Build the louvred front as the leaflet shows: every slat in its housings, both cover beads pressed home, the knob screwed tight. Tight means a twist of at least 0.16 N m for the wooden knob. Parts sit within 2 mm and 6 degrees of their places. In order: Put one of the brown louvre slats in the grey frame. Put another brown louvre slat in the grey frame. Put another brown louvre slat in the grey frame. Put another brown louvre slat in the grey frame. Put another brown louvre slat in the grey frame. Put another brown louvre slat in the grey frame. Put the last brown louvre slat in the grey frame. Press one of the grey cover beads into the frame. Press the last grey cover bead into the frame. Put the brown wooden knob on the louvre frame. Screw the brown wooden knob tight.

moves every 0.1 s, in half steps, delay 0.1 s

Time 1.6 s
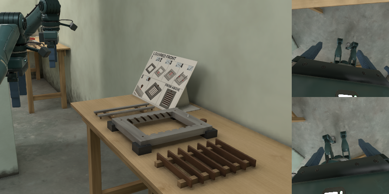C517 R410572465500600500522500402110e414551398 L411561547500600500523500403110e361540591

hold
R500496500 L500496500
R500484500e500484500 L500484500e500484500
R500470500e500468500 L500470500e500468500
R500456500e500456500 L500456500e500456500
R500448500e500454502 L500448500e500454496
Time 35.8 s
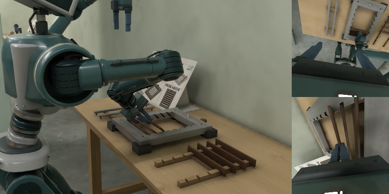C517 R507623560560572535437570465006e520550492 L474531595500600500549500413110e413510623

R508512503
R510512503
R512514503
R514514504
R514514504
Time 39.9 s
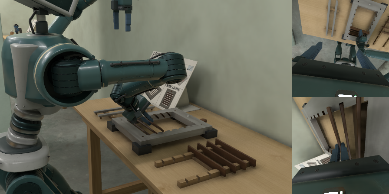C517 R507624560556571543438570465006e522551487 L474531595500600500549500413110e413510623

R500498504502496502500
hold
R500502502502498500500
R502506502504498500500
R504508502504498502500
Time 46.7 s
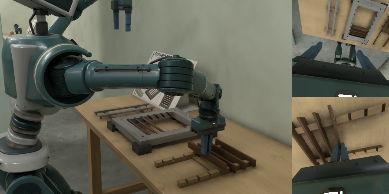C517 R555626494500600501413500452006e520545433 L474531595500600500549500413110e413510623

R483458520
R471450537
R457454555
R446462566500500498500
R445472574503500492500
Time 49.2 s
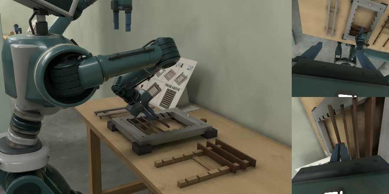C517 R512620563563572530438570465006e517540497 L474531595500600500549500413110e413510623

hold
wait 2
R502502502
R502504504502500500500
R503508504
R504508502
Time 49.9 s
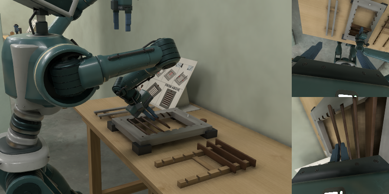C517 R512621563563572531438570465006e517541497 L474531595500600500549500413110e413510623

R504506502
R504506502
R502504504
R502504504
R503504504
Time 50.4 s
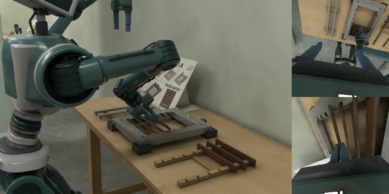C517 R513623564563571531438570465006e517542497 L474531595500600500549500413110e413510623

R506506503
R506508503502498502500
R506508503504498502500
R508508503
R508508503502498502500
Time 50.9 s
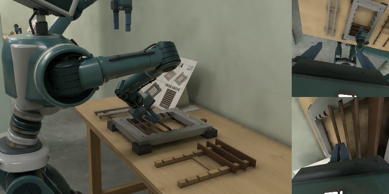C517 R514624565562572532437570465006e517543496 L474531595500600500549500413110e413510623

R506508503502498502500
R506508503
hold
hold
hold
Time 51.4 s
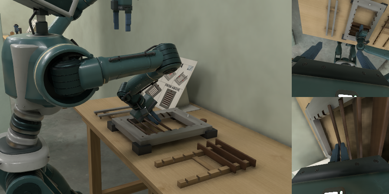C517 R516626566561572534437570465006e518545496 L474531595500600500549500413110e413510623

R500500500502500500514
R500500500502500500505
hold
hold
hold
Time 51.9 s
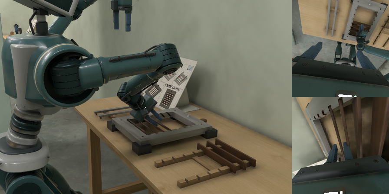C517 R516626566561571534437570466020e518545496 L474531595500600500549500413110e413510623

hold
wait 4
R493492495
R483484490
R475474487e496476502
R476468485
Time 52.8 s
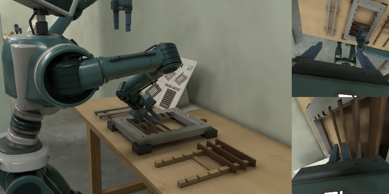C517 R514625565561571534437570466011e518544495 L474531595500600500549500413110e413510623

R486466486498500502500
R504470486495500505503
R523470477493500511500
R537468462490500517500
R547470445487500523500
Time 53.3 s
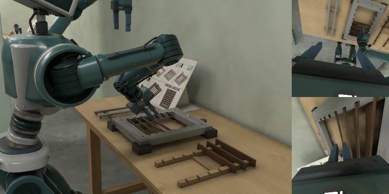C517 R513617560558575532435566464014e519536490 L474531595500600500549500413110e413510623

R554476436485500528505
R559482430484500530500
R558486432484500530503
R554488432482500530500e501490424
R554490432482500530500e498494433
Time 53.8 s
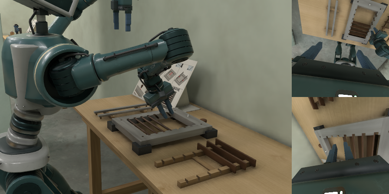C517 R525611546540589523422546457022e523531465 L474531595500600500549500413110e413510623

R559494430483500528500
R559502430485500528505
R557506430485500526500
R557508430485500524500
R559510430487500521500
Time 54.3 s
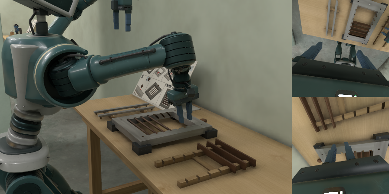C517 R542610526513599508413515453027e523533450 L474531595500600500549500413110e413510623

R559512430490500517500
R558520432495500509500
R558528436498500504500
R553544440e500520482
R546558449
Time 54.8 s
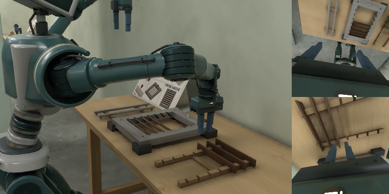C517 R557614508499600501412500452027e523539443 L474531595500600500549500413110e413510623

R532564466
R518566480
R509554493
R502540500
R500520502
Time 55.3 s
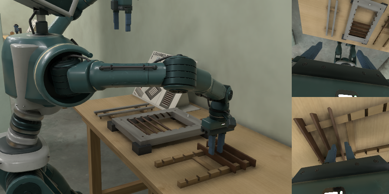C517 R565630499499600501412500452027e524546443 L474531595500600500549500413110e413510623

hold
hold
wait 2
R502500500500498500493
R504500502500498500473
hold
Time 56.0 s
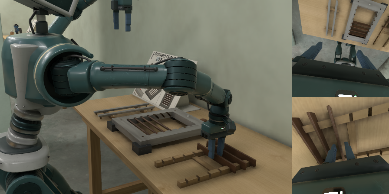C517 R565632500500600501413500451023e524547443 L474531595500600500549500413110e413510623

hold
hold
hold
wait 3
R500494498
R500484498
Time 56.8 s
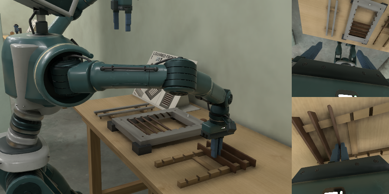C517 R565632500500600501413500451006e524548444 L474531595500600500549500413110e413510623

R500472498
R500466498
R498464502
R493464507
R483460522
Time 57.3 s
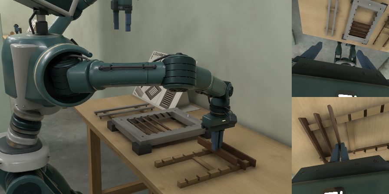C517 R565625500500600501413500451006e524545442 L474531595500600500549500413110e413510623

R469454539e499472512
R453454557e499466522
R444460564500500498500
R441472572503500492500
R443480576505500489500
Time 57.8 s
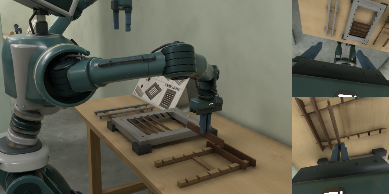C517 R554614512501600501413502451006e523538446 L474531595500600500549500413110e413510623

R444484578508500485500
R446486578511500479500
R445492576513500475500
R443494576515500472500e496474550
R443498576516500470500e495476560
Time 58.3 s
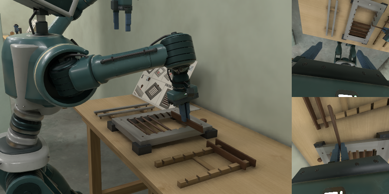C517 R541610531517598508414519452006e524533455 L474531595500600500549500413110e413510623

R445500576516500470500e494482570
R449506572518500470500e491490575
R453508569518502468500
R458510565516502468500
R460512566516500468500
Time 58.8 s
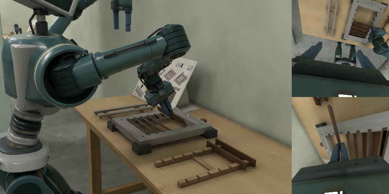C517 R526611552547585523425552458006e522529474 L474531595500600500549500413110e413510623

R462522562515500472500
R467530555513500477500
R481532538508500487500
R495530524503500494500
R505522511
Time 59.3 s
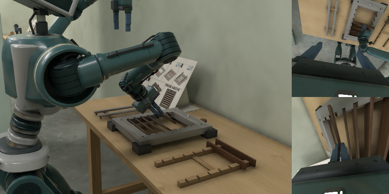C517 R519618566562572531438570464006e517536494 L474531595500600500549500413110e413510623

R505516505
R503510504
R502506502
hold
R502500500
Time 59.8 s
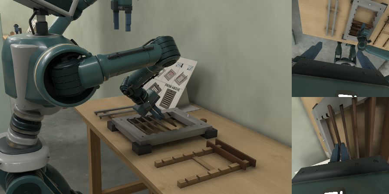C517 R519621567562572531438570464006e517539497 L474531595500600500549500413110e413510623

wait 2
R502502502
R505504505502500498500
R505506505
R503508504
R503508504
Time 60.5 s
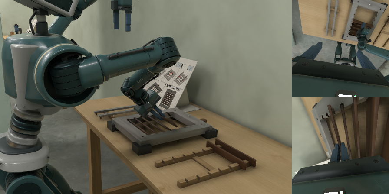C517 R520622568563571531438570465006e517540497 L474531595500600500549500413110e413510623

R502506504
R502504504
R503504504
R503506504
R503506504502500502500
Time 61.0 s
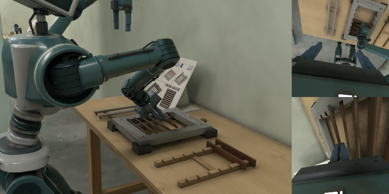C517 R521624569563571531438570465006e517541498 L474531595500600500549500413110e413510623

R504506502502498502500
R506508503
R506508503502498500500
R506508503504498502500e500502500
R506508503
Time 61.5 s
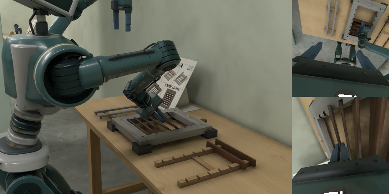C517 R523625569562571533438570465006e517543497 L474531595500600500549500413110e413510623

R506508503
hold
R502502500
hold
hold
R500500500500500500515
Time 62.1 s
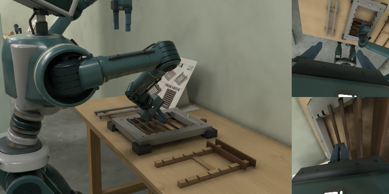C517 R524627570561571534438570465006e517543497 L474531595500600500549500413110e413510623

R500500500500500500505
hold
hold
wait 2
R493492495
R485482492
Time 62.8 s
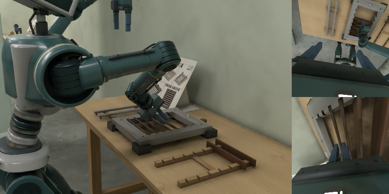C517 R524627570561571534438570465011e517543497 L474531595500600500549500413110e413510623

R477472487
R474468485
R486468486500500502500
R503470488498500504503
R525470477495500511500
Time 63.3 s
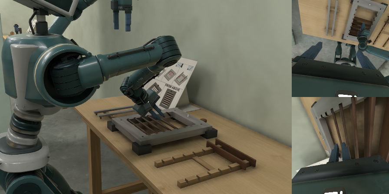C517 R519621567561571534438570465011e518538495 L474531595500600500549500413110e413510623

R539468462490500519500
R551470448487500525500
R556474438485500526505e514466415
R558482432485500528500
R556490434482500530503
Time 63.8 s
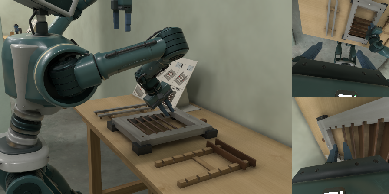C517 R529612556548584527427555460019e521530477 L474531595500600500549500413110e413510623

R558494432482500530500
R558494434482500530500
R557496430482500530500
R559498428485500528505
R561500429485500526500
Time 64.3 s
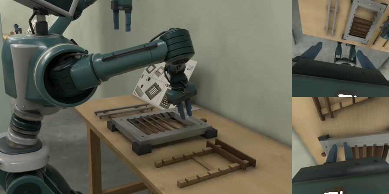C517 R544610538523597513415526454022e523531461 L474531595500600500549500413110e413510623

R563504429485500524500
R562508433487498521500
R560514437490498517500
R560522437e505518495
R560530439498500504500
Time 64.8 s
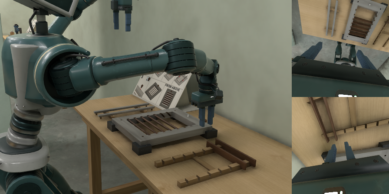C517 R560612520502600502413503451027e525538455 L474531595500600500549500413110e413510623

R555544442
R546558451
R534566466
R520564480
R511552493
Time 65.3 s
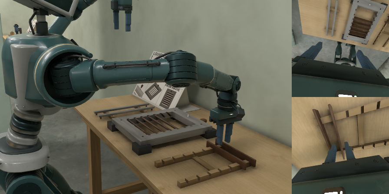C517 R573624506500600501413500451027e526545453 L474531595500600500549500413110e413510623

R504538498
R502518500
R500506500
hold
hold
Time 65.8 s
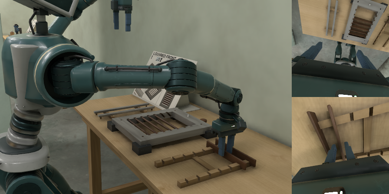C517 R575633505500600501413500451027e526550455 L474531595500600500549500413110e413510623

hold
R500500500
R500500500500500500493
hold
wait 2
R500500500500500500480
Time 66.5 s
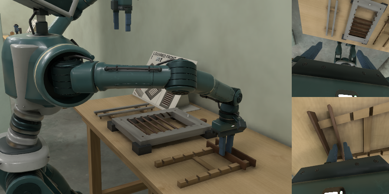C517 R575633505500600501413501451020e526550454 L474531595500600500549500413110e413510623

hold
hold
hold
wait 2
R500492500
R500482500
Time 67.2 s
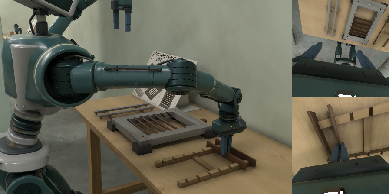C517 R575632505500600501413500451006e526550454 L474531595500600500549500413110e413510623

R500472500
R498466500
R498464502
R495464507
R481458522
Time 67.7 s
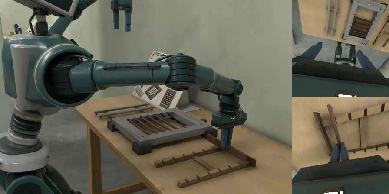C517 R574625506500600501413501451006e526547453 L474531595500600500549500413110e413510623

R467450538
R451452553e496464514
R442462562500500498500e496464520
R437470569503500494500
R437476571505500489500
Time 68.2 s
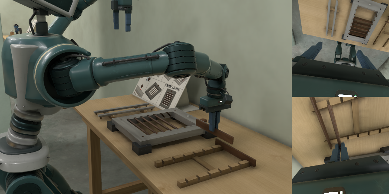C517 R563613518502600501413502451006e525539455 L474531595500600500549500413110e413510623

R437480573508500483500
R437488573511500479500
R441494575513500475500
R442496578515500474500
R444498580515500472500e490472553
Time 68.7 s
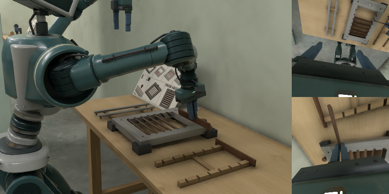C517 R549610535518598508414519452006e524532461 L474531595500600500549500413110e414510623

R446502578516502470500
R449506574518502468500
R452510569516500468500
R456512567516500468500
R460516566516502468500
